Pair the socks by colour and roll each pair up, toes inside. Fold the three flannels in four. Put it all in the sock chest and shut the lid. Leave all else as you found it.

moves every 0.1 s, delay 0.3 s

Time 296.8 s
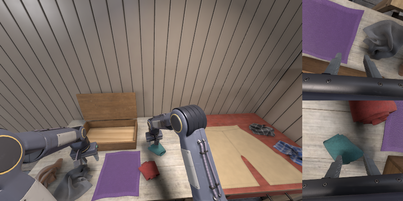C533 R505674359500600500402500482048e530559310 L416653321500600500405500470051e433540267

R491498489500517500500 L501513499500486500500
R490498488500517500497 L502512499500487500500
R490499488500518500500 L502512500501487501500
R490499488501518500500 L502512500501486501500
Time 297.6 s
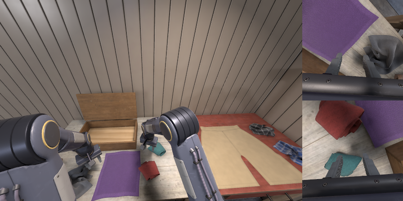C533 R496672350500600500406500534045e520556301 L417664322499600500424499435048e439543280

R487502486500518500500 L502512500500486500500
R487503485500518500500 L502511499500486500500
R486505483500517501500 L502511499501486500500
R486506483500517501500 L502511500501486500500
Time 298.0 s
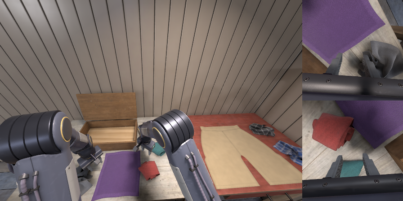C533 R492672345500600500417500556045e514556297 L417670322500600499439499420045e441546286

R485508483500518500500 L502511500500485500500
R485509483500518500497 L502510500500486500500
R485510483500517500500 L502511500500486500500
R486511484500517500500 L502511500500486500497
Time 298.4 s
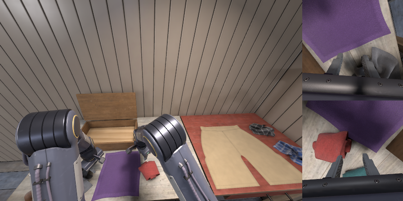C533 R485675339500600500435500576045e508557292 L418675322500600500457500410045e442549291

R488512486500518500500 L502512500500485500500
R490513488500518501500 L501512500501485500500
R491513490500517501500 L501512499501486500500
R493513492500516500500 L502513499500487500500
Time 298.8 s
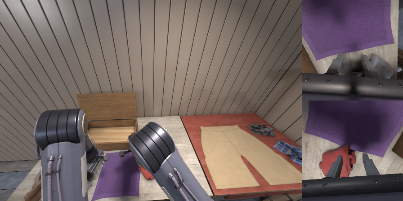C533 R479679332500600500457500590044e500560287 L418680323500600499477499403045e443552296

R496515494500515500500 L502515499500488500500
R499516497500512500500 L501515500500491501500
R500519499 L501517499500494501500
R501521499 L501517499
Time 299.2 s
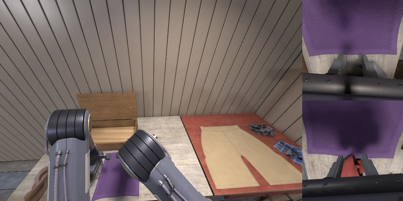C533 R475685328500600500481500598042e494564284 L418686323500600500499500400042e443556301

R501518499 L500515499
R501513499 L500512499
R501508500 L501507500
R501504499 L502504500
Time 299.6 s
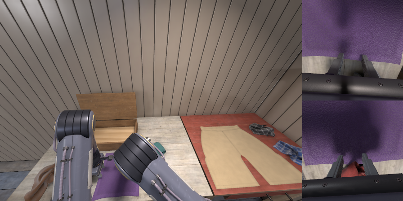C533 R474693327500600499492501600042e490569286 L419693323499600499508499400042e441561307

R501501499
hold
hold
hold
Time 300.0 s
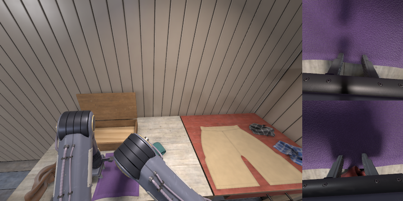C533 R474697327500600500492500600042e489572289 L418697323499600499508499400042e439564309

R501501499 L501500499
L501501499
hold
hold
R501501499
L501501499
hold
hold
R501501499500501500492 L501501499500500500493
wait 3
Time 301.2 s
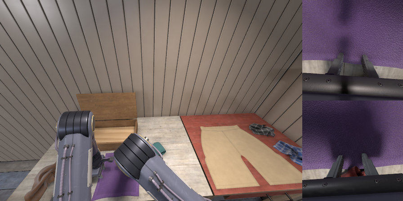C533 R474698327500600500492500600042e489572289 L418698323499600500508500400042e439564309

hold
hold
R501502499500500500493 L501500499500500500492
L501501499
R501501499
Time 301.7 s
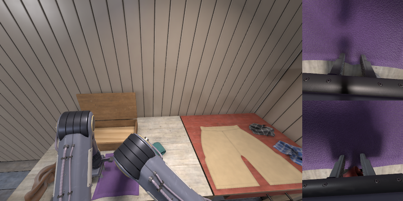C533 R474698327500600500493500600035e489572289 L418698323499600500508500400035e439564309

hold
R501501499500500500492 L501501499500500500493
hold
hold
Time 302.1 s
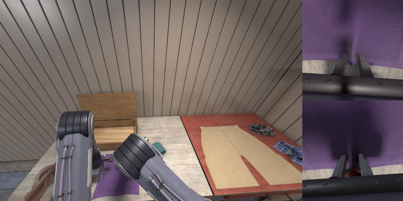C533 R474698327500600500493500600028e489572289 L418698323499600500508500400028e439564309

hold
R501501499500499500493 L500500499500500500493
L500501499
hold
hold
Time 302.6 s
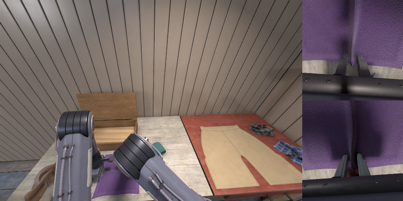C533 R474698327500600500493500600015e489572289 L418698323499600500508500400016e439564309

R501502499500500500493 L501501499500501500493
R501501499500500500493 L501501499500501500493
L501501499500500500500
hold
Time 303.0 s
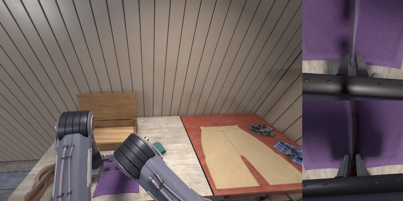C533 R474698327500600500492500600009e489572289 L418698323500600500508500400009e438564309

hold
R501502499
hold
R501501499
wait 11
L501502499
hold
L501501499
hold
R501502499
L501501499
R501501499
hold
hold
hold
hold
hold
hold
hold
R501502499
hold
hold
R501501499
hold
hold
hold
hold
hold
hold
hold
hold
R501502499
hold
R501501499
hold
hold
hold
hold
hold
hold
R501498499 L501497499
R501492500 L501492499
R501484500501501500500 L501484500
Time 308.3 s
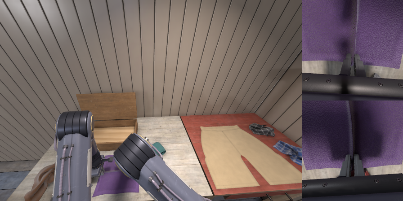C533 R474698327500600500492500600007e489572289 L418698323500600500508500400007e438564309

R502476500 L501476500
R502471501 L501471502
R502470503 L500469503
R501468506 L499467506
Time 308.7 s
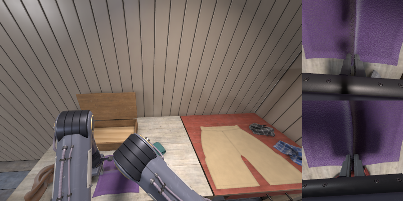C533 R474693327500600500493500600006e490570287 L419693323500600500508500400007e440562307

R501466508 L500466508
R501466510 L500466511
R501469511 L500469512
R500472513 L499472513
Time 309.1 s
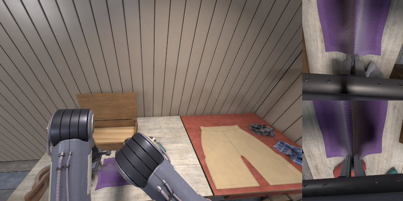C533 R474680329500600501493499600006e494563282 L418680325500600500508500400007e446554299

R500476513 L499476512
R500482511 L500482510
R501488507 L500488507
R501494504 L500494504
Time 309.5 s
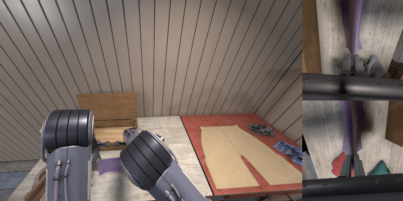C533 R474667335500600501493499600006e498558280 L418667330500600500508500400007e451549293

hold
L501499499
hold
hold
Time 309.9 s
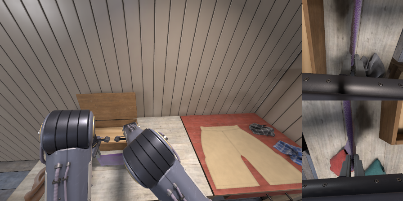C533 R474663338500600500493500600006e499557280 L417663333500600500508500400007e453548291

hold
R502499499
hold
hold
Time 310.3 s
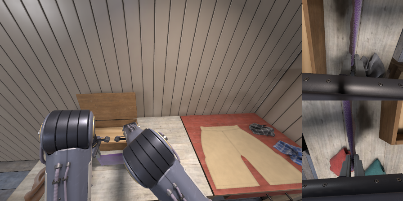C533 R474663338500600500493500600006e499557280 L418663333500600500508500400007e453548291

hold
hold
hold
hold
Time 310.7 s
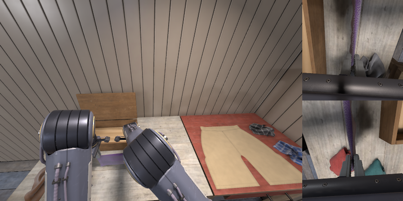C533 R474663338500600501493500600006e499557280 L418663333500600500508500400007e453548291

hold
hold
hold
hold
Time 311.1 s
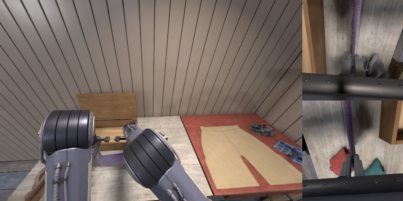C533 R474663338500600500493500600006e499557280 L418663333500600500508500400007e453548291

hold
R501500505 L499500505
R499500510 L498500510501500500500
R497503514499500501500 L497503514
R496506514 L495506514
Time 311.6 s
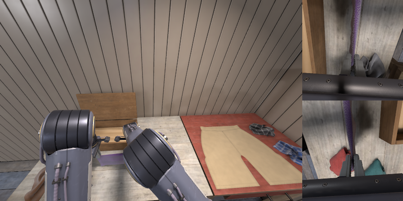C533 R474663338500600500493500600006e499557280 L418663333500600500508500400007e453548291

R495510508502500500500 L495510509503501501500
R494513501505500500500 L494513501506501501500
R497515494507500501500 L496515493507500501500
R499515491508500501500 L499515492507500501500
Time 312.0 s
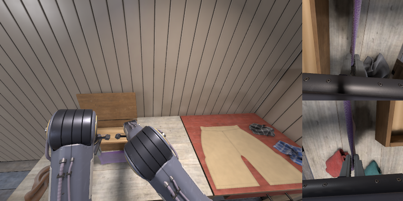C533 R473664343499600500493500600006e498560285 L416665339500600500508500400007e452551295

R501516489508500500500 L501515490507500501500
R502514487507500500500 L501514487507500501500
R502513486506500501500 L501513486507500500500
R502512486506500501500 L502512486506500500500
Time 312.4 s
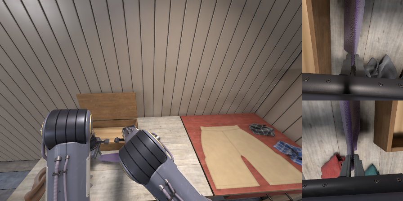C533 R471671342499600508493492599006e495561282 L414671338499600509507509401006e447551295

R502513485505500500500 L502512486505500501500
R502512485505500500500 L502512485505500501500
R502512485504500500500 L502512485504500500500
R502512485504500500500 L501512484504500500500
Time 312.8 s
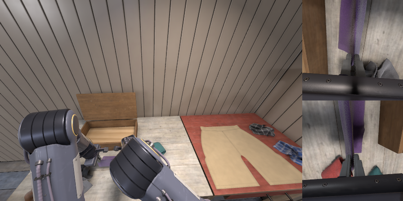C533 R471677337498598518493482598006e492562277 L415677333499598519507519402006e438550293

R502512485504500501500 L502512485504500500500
R503512484504500501500 L502512484504500501500
R502512484504500500500 L501511484504500501500
R502511484504500500500 L501510484504500500500
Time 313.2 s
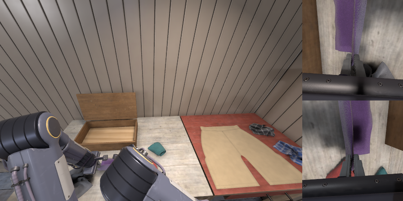C533 R472682331498597524493476597006e489563272 L415683327498597525506525403006e425551290

R502511484503500500500 L501511484504500500500
R503511483503500500500 L502511484503500500500
R502510483503500500500 L502510484503500500500
R503509483503501500500 L502510483503500500500
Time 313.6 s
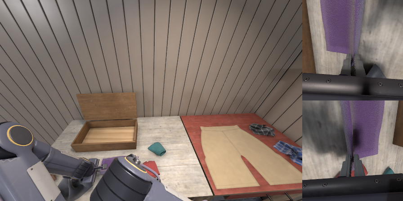C533 R472688325497595530493470595006e486565267 L415688320498595530506530405006e407557284

R502509484503500500500 L502509484503499500500
R502507487503500501500 L502507487503499500500
R502505490 L501504490503500501500
R502503492501500500500 L501502492
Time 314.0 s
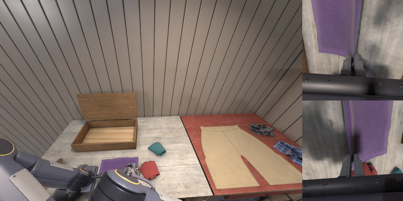C533 R473692318497594534493466594006e483568262 L416693314498594534506535406006e395564280

L501501496
R501500498501500500500
hold
hold
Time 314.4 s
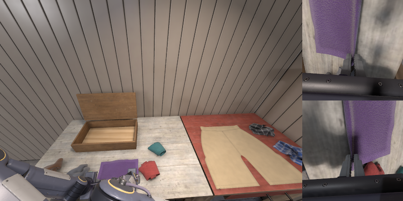C533 R473695314497593537494463593006e481570258 L416695310497593538506538408006e389569277

hold
R501498499500500500520 L501498499500500500520
R501497499 L501496498
R501495498499500500500 L501495497499500500500
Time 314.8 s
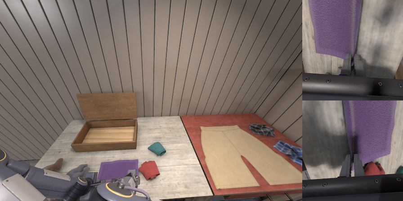C533 R473695313497593537494463593006e481570258 L416695309497593538506538408006e389569278

R501494498497500499522 L501494497497500500522
R501491497495499499500 L501491496495500500500
R502488498494499499500 L501487496493500500514
R503484499493499499503 L502483497492502500500
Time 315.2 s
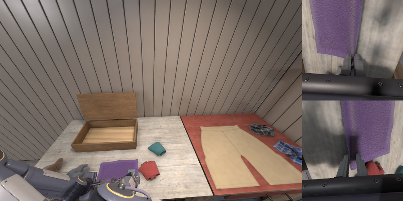C533 R473694313497593536494464593022e482570257 L417694309497593537506537407010e390568277

R503481501492498499505 L502481500492504500500
R503481502493496499500 L503482503493506501500
R505484503494494499500 L504485505494508501500
R507485504495492498500 L505487505495511502503
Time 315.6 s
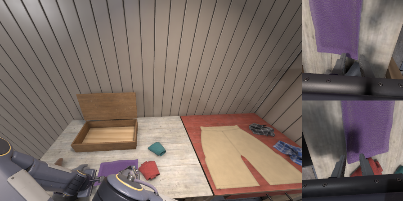C533 R474688313498596527491473596033e486565259 L417689308498596527505527404031e400558278

R511486504496489498500 L505488507496514502500
R515487504497487498500 L507490507496516502500e539493511
R519488504497487498503 L509491508497517503500e536495510
R521488505497487498504 L510491508497517503503e532497508
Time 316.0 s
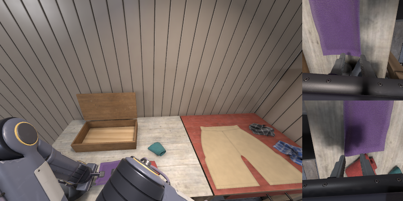C533 R475681314498598519481481596033e492558264 L418682310499598519491519402034e420549282

R524488505497486498500 L511492509497517503500
R527489505497486498505 L513493509496518503500
R527490505497486498500 L514494509496517502500
R528491505497486497500 L513495508497517502503
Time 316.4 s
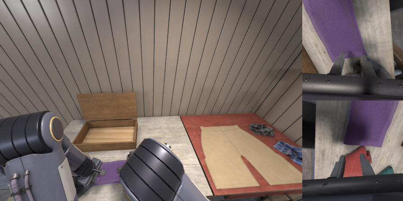C533 R483676317498599514462487591033e501552270 L421679314500599514467514407037e435546285

R527491504497487497500 L512496508497517502500
R526491504498487498500 L512496507497517502500
R525492503498486499500 L512496507498517502500
R524493503498486499503 L512496507498518501500
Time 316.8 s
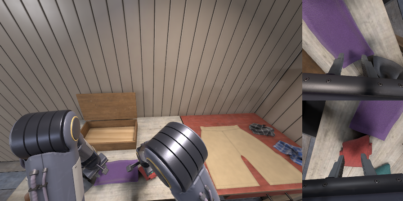C533 R494672319499600509443492582038e512547276 L426677318500600509444508418040e444546287

R524493503498487499500 L512496507498518500500
R524492504499487499504 L512496507499517500503
R524492504499486499500 L512497506499517500500
R525493503499486499500 L513497506499518501500
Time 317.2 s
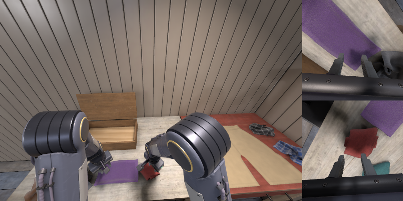C533 R505669321499600505428495569038e522544280 L431675321500600505424503435040e449546288

R526494503499487499500 L513497506499518501500
R526494503498487499500 L513497506499518501500
R526494503498487499500 L512498506498517500500
R525495502499487499500 L512498505498516500500
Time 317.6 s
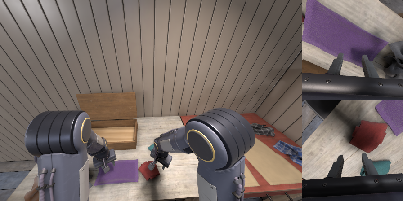C533 R515666322499600503415497553042e533542282 L436674324500600504410502456043e451546288

R523496501499488499500 L511499504499515500500
R519496501499490500500 L509499503499513500500
R514497501499493500500 L506499502499509500500
R510498500500496499500 L505499501500506500500
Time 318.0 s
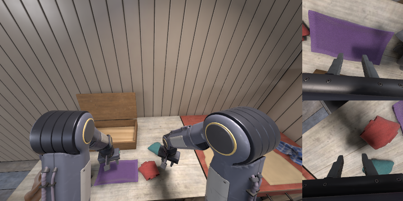C533 R526664324500600501407499536042e542541283 L441673327500600501402500480043e452547288

R504499500500498499500
hold
R500500499 L500499499500500500500
hold
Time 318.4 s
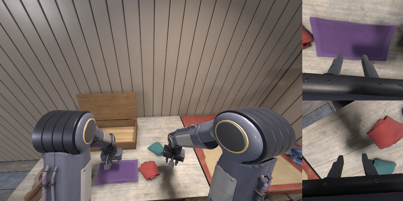C533 R531663324500600500404500527042e548540283 L444673328500600500400500492043e453547289

L500502499
L500510498
L500519496500500500503
L500528494500499500500
L500532493
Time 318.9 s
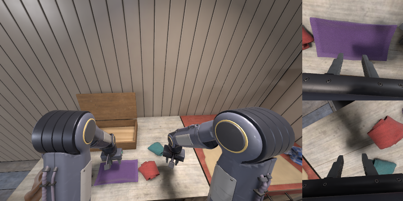C533 R531663325500600500404500527042e548540283 L444674328500600500400500492043e453547289

L501531494
L501525495
L500521496500499501500
L500516497
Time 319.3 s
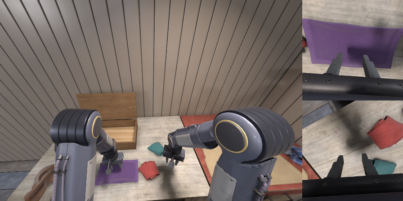C533 R531663325500600500404500527042e548540283 L444685326500600500400500492046e452553298

L500512499
L500508499
L500504499
L500502499
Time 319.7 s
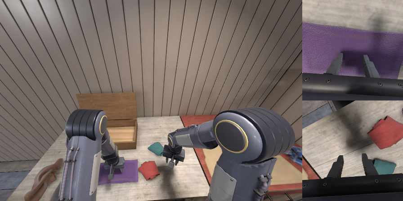C533 R531663324500600500404500527042e548540283 L444694324499600499400499491046e451560306

hold
hold
hold
hold
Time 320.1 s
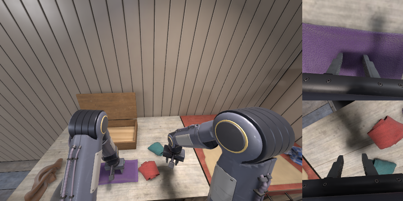C533 R531663325500600500404500527042e548540283 L444697325499600500400499491046e451562308

hold
hold
L500501499
hold
hold
hold
L500501499500500500492
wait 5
L500501499500500500490
L500501499500500500490
hold
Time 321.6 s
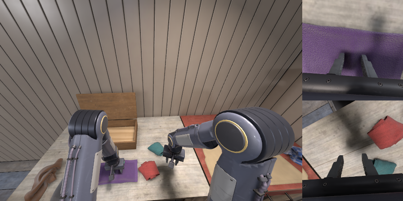C533 R531663325500600500404500527042e548540283 L444697325499600500400499491038e450562308

hold
L500501499500500500493
hold
hold
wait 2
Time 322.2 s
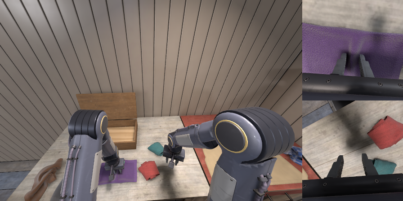C533 R531663325500600500404500527042e548540283 L444697325499600500400499491029e450562308

hold
L500500499500500500490
hold
L500501498
hold
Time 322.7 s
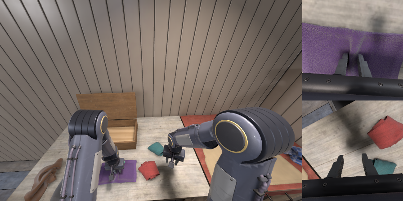C533 R531663325500600500404500527042e548540283 L444697325499600500400499491017e450562308

hold
hold
L500501499500500500493
L500501499500500500493
L500501498500500500493
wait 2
L500501499500500500495
L500501499500500500495
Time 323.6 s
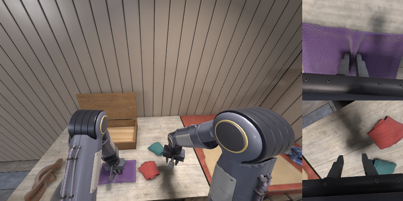C533 R531663325500600500404500527042e548540283 L444697325499600500400499491011e450562308

L500501499500500500495
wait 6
L500498498
L500493498
L500486498
L500480499499500499500
L500475499
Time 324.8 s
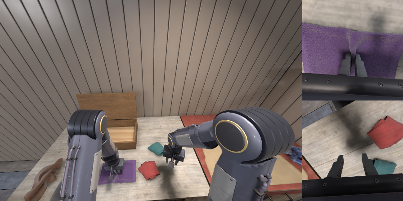C533 R531663325500600500404500527042e548540283 L444696324499600500400500491010e450561307

L500474500
L500472500
L500469500
L500467500500501500500
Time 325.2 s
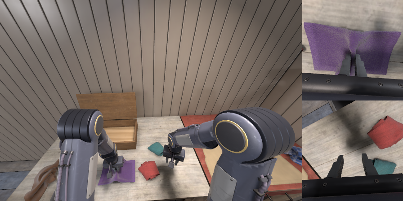C533 R531663324500600500404500527042e548540283 L444687324501600499400500491009e451556301

L500467500
L500469501
L500472501
L500476501
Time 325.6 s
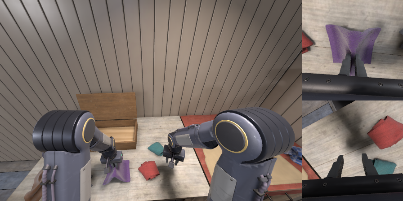C533 R531663325500600500404500527042e548540283 L444674325501600500400501492009e452548290

L500483500
L500492499
L500497499
hold
